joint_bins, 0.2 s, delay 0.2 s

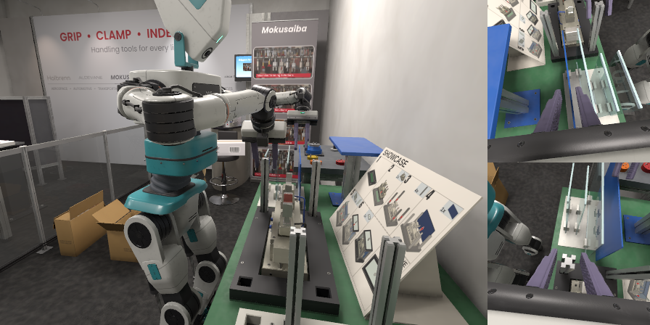R joints 84 43 -81 120 -79 65 -24, 360 -8 998, -8 55 -83, 99 14 0, 48. L joints 79 75 -75 104 -61 73 -56, 442 253 1013, 9 -60 -79, -99 -14 0, 30. Torso joints 382. Base. Camera 568 -836 1223, -32 91 -25, 94 33 0

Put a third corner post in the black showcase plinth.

132 146 135 128 134 133 132 107 128 128 128 128 128 128 128 59 128 128 128 128
